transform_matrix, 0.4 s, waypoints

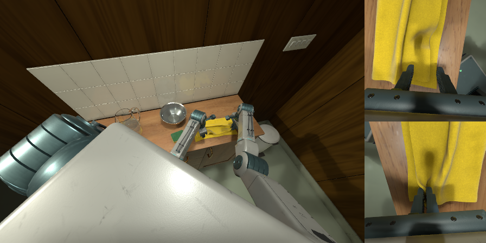R 692 -38 835, 1 1 -100, 72 69 1, 4. L 531 131 852, 17 -17 -97, -69 -72 0, 45. Camera 116 37 1594, 48 29 -83, 52 -85 0
right matrix: -0.694 0.720 0.006 0.692 0.720 0.694 0.010 -0.038 0.003 0.011 -1.000 0.835; gripper: 0.004
left matrix: 0.704 -0.690 0.169 0.531 -0.670 -0.724 -0.166 0.131 0.237 0.003 -0.972 0.852; gripper: 0.045

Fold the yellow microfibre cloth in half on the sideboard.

right matrix: -0.694 0.717 0.071 0.714 0.720 0.690 0.072 -0.020 0.002 0.101 -0.995 0.906
left matrix: 0.700 -0.690 0.182 0.533 -0.668 -0.723 -0.173 0.133 0.251 0.000 -0.968 0.869
